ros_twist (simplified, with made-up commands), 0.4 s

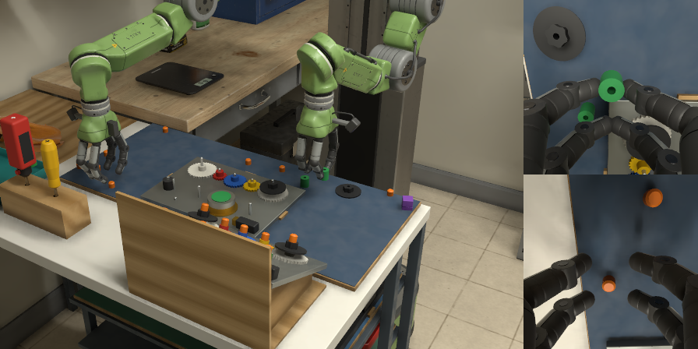R 681 -213 47, 0 0 -100, -99 -11 0, 30, tips 19 -23 147, 18 23 146, -18 23 146, -18 -23 147. L 432 191 85, 0 0 -100, 99 12 0, 13, tips 18 14 146, 18 -14 146, -18 -4 146, -18 7 146. Base. Camera 1470 883 793, -67 -54 -50, -63 78 -1

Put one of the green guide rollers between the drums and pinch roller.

right_twist: {linear: {x: 0.001, y: 0.000, z: -0.001}, angular: {x: 0.00, y: 0.00, z: 0.00}}
right_gripper: {position: 0.030}
right_thumb: {thumb_x: 0.000, thumb_y: 0.000, thumb_z: 0.000}
right_index: {index_x: 0.000, index_y: 0.000, index_z: 0.000}
right_middle: {middle_x: 0.000, middle_y: 0.000, middle_z: 0.000}
right_ring: {ring_x: 0.000, ring_y: 0.000, ring_z: 0.000}
left_twist: {linear: {x: 0.112, y: -0.136, z: 0.013}, angular: {x: 0.00, y: 0.00, z: 0.00}}
left_gripper: {position: 0.000}
left_thumb: {thumb_x: 0.000, thumb_y: 0.000, thumb_z: 0.000}
left_index: {index_x: 0.000, index_y: 0.000, index_z: 0.000}
left_middle: {middle_x: 0.000, middle_y: 0.000, middle_z: 0.000}
left_ring: {ring_x: 0.000, ring_y: 0.000, ring_z: 0.000}
cmd_vel: {linear: {x: 0.000, y: 0.000}, angular: {z: 0.000}}
